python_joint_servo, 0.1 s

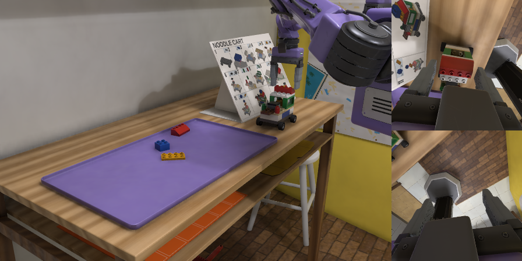R joints 161 56 43 116 -16 -112 82, 402 -257 303, 0 0 -100, 0 -100 0, 94. L joints 115 -10 48 54 -16 -87 6, 572 -48 133, -1 0 -100, -91 -41 0, 74. Torso joints 705. Camera -408 861 424, 82 -47 -34, -49 -87 0
right.servo_j([2.811, 0.983, 0.751, 2.026, -0.280, -1.963, 1.425])
right.gripper.move(0.094)
left.servo_j([2.000, -0.167, 0.842, 0.950, -0.279, -1.514, 0.112])
left.gripper.move(0.074)
torso.move(0.705)

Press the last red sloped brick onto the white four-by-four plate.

right.servo_j([2.809, 0.978, 0.753, 2.025, -0.280, -1.961, 1.426])
left.servo_j([2.084, -0.079, 0.808, 1.047, -0.240, -1.506, 0.209])
